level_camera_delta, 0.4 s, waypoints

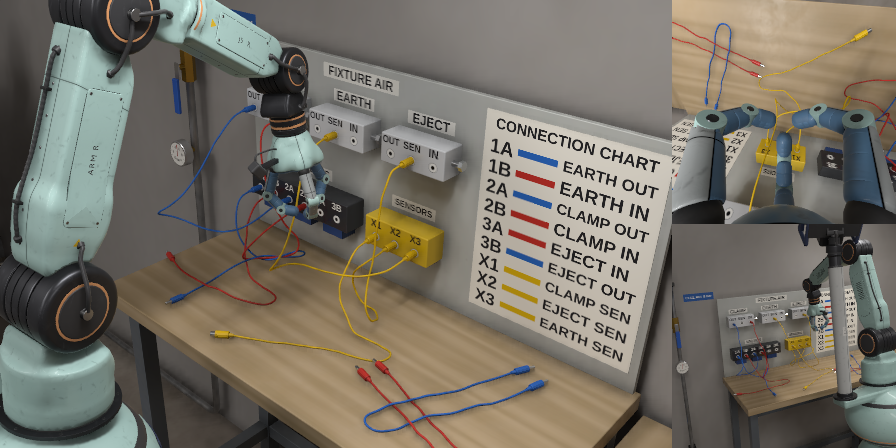R -50 599 1195, 16 98 -7, -36 12 92, 21, tips 0 -18 133, 16 9 132, -16 10 133. Base. Camera 880, 0 46 89, 100 0 0

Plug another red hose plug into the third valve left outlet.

R528537456506581519500t500499500i500500500m500500500 B500500500
